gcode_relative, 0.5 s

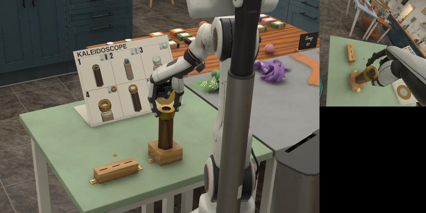R 505 -209 194, 0 0 -100, 82 58 -1, 17, tips -4 39 177, 47 92 178, 9 63 99, -14 59 88, -31 58 79. Camera -621 920 1043, 63 -62 -47, -69 -72 2

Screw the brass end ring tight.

G91 G1 X0.0 Y0.0 Z0.0 A0.0 B0.0 C0.0 S12.6
M100 (thumb) 13.4 -5.1 -2.1
M100 (index) -14.0 6.8 -0.4
